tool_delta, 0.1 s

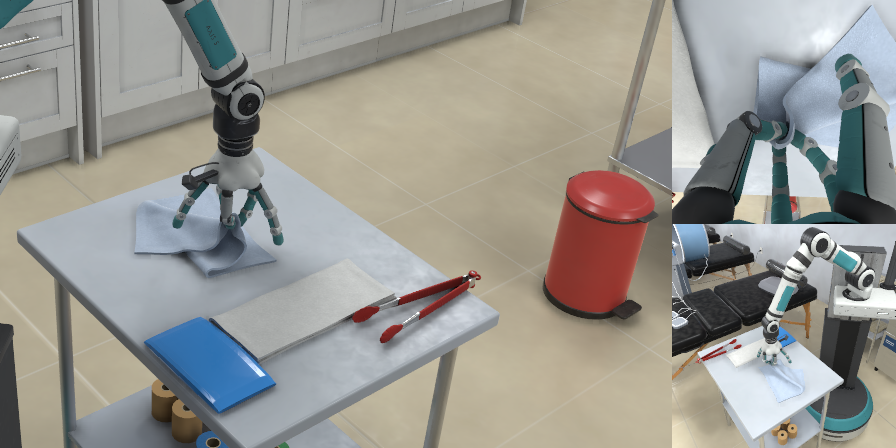R -81 1108 1645, 0 100 0, 16 0 99, 5, tips 0 -8 141, 89 -29 145, 6 9 143, -11 5 143, -89 -29 145. Camera 1179, 5 55 83, 100 -9 0

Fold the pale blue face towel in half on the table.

R486512526500500509495t500515489i501500499m490486489r516490489l499500500
